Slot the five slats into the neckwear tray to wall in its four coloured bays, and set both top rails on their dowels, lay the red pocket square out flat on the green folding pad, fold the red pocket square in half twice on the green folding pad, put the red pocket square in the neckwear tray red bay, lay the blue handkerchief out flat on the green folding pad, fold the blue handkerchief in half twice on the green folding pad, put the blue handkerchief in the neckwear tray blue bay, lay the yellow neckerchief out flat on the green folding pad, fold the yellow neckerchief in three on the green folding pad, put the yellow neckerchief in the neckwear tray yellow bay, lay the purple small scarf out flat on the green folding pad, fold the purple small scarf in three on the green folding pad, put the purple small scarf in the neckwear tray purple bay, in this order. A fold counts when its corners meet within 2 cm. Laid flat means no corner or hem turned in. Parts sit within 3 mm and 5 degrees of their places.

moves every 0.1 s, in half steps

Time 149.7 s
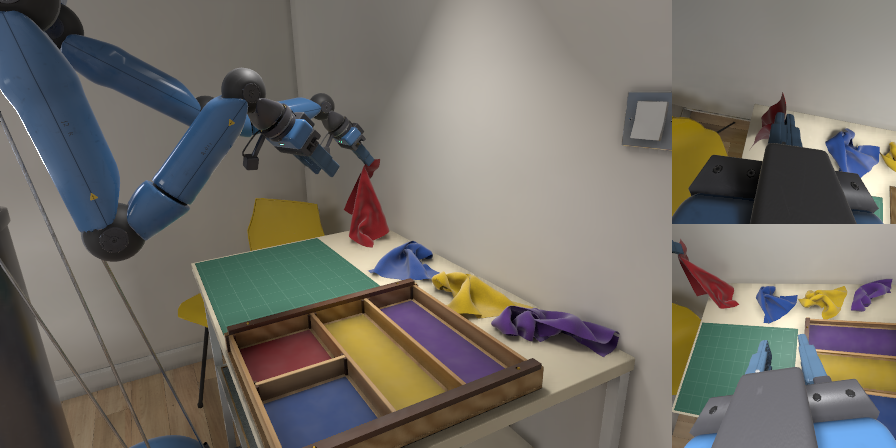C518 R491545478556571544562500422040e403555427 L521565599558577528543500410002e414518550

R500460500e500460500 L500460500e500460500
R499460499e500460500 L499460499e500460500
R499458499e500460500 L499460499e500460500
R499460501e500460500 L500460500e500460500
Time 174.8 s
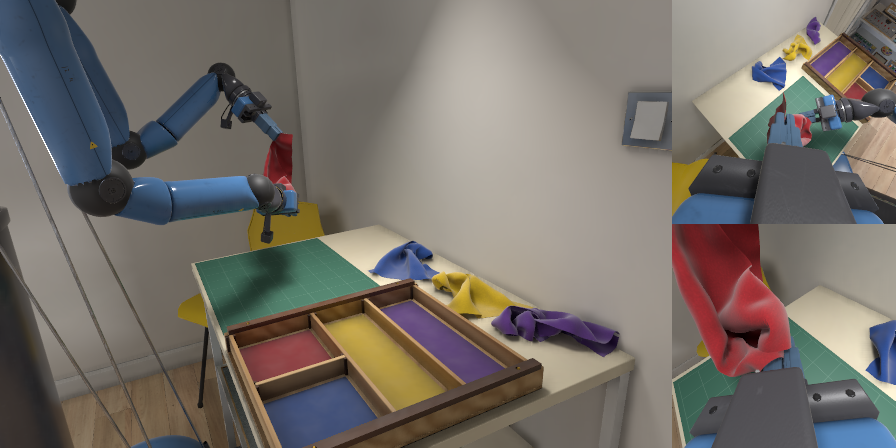C518 R465583539520547586598492482006e400538431 L458538556564568465452500412002e364536534

R518468462477494498500 L484534515495504493500
R520468464477492498500 L484534518495504493500
R518468465477492498500 L485536516497504492500
R515468468477494498500 L486536512497502492500
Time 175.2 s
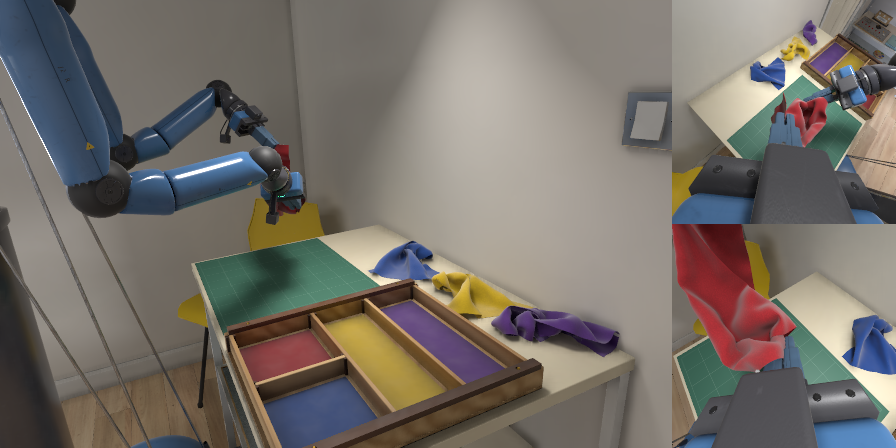C518 R469576530516561577599488489006e400538431 L454546559567563460449500414002e360537532

R514466472479494497500 L486536509495502493500
R515466478479492497500 L485538505495504493500
R513466482477492495500 L487540505495504493500
R513464485478494494500 L489540503497502494500
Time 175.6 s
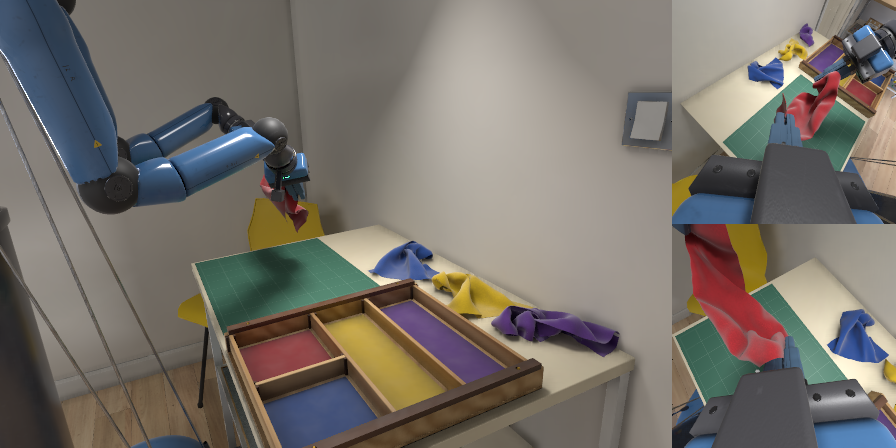C518 R472569525515573567599484496006e404537433 L451554561569558457447500415002e357538531

R513466485478494494500 L489540503497502494500
R513466485478494494500 L487540502495504493500
R511466485478494494500 L487540502495504493500
R511466485478494494500 L489540501495502493500
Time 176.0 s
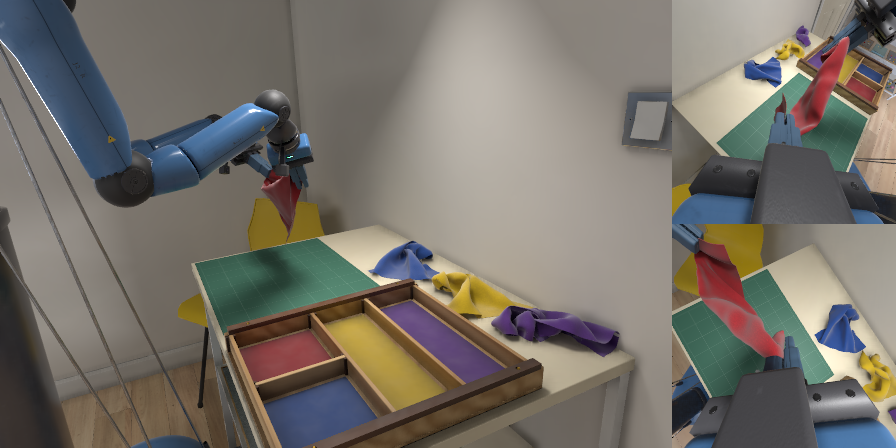C518 R475561521516582555598479503006e408536438 L449563562571553453445500417002e355538529

R513466485478492494500 L489540501495502493500
R513464485478492494500 L487540502495502493500
R512464484478494494500 L489540503495504493500
R513464482477494493500 L489540503497504494500
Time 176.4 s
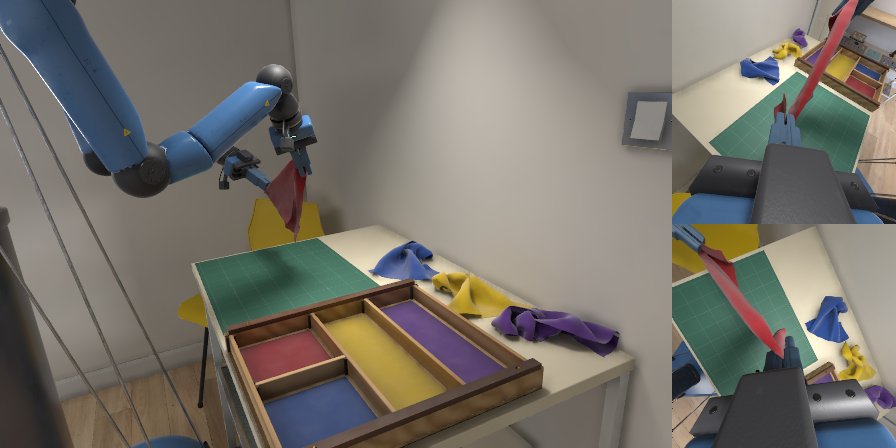C518 R478553517518589542596476511006e414533443 L446572562573547450443500418002e354538530

R512468484478494494500 L490534502497502494500
R511472488483496495500 L490530502496502496500
R508478491487496496500 L493524502497502497500
R507484493491498498500 L493518502
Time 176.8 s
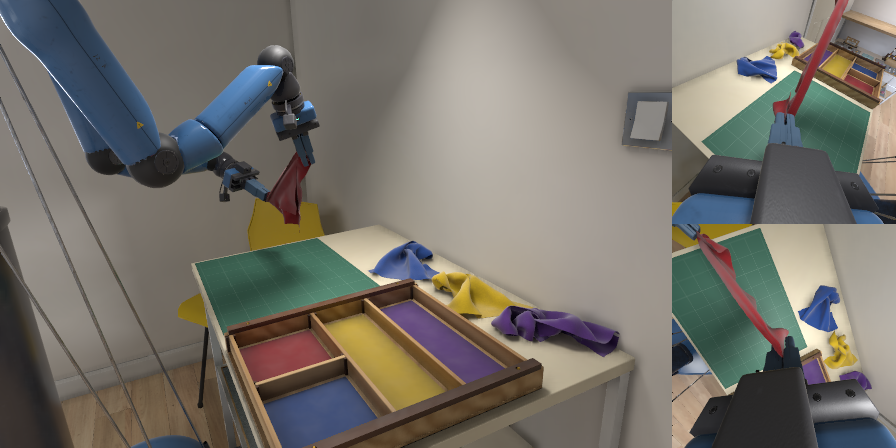C518 R480548515520593531595474518006e418531448 L445578562573542447442499419002e355538531

R504490496496500499500
hold
hold
L499502501
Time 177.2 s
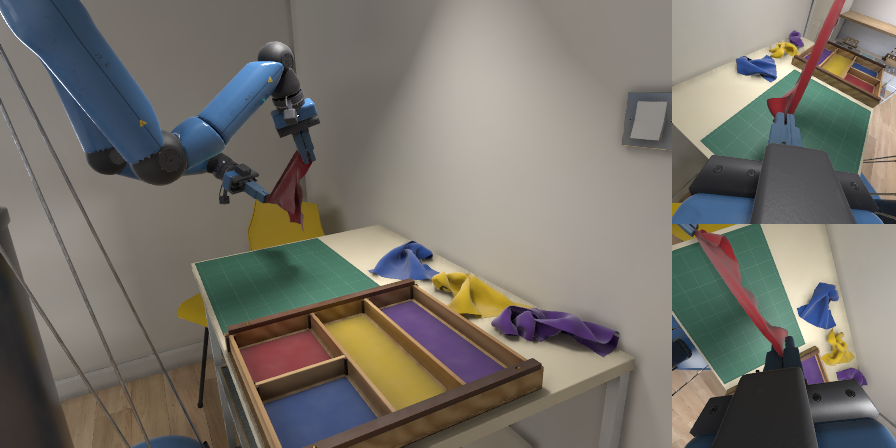C518 R480547514520594527595474519006e418530449 L444580562573542447441500419002e354538531

hold
hold
hold
hold
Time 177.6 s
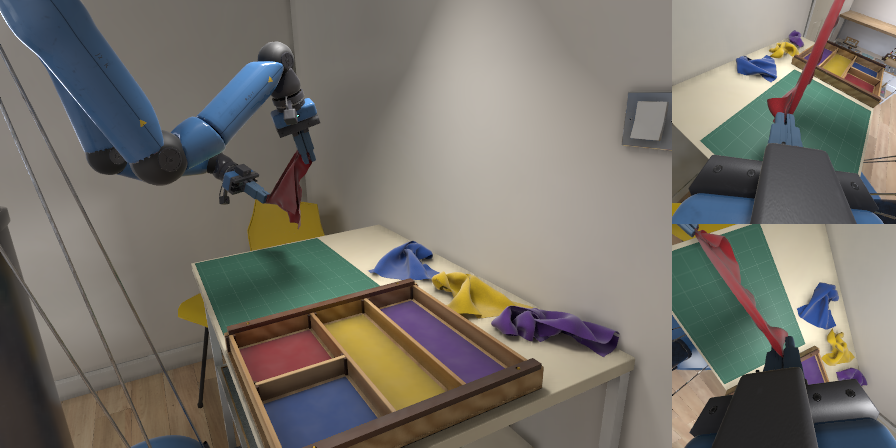C518 R480547514520594527595474519006e418530449 L444580562573542447441500419002e355538531

hold
R500498497
hold
hold
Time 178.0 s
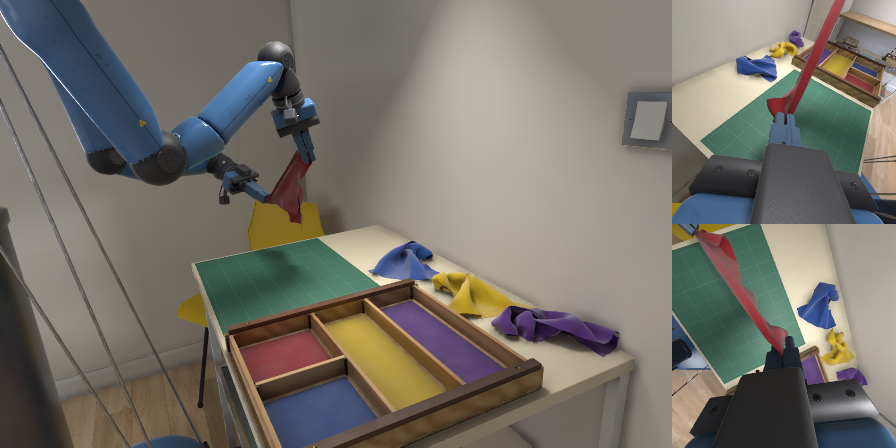C518 R480547514520594528595474519006e418530449 L444580562573542447441500419002e355538531

hold
hold
hold
hold
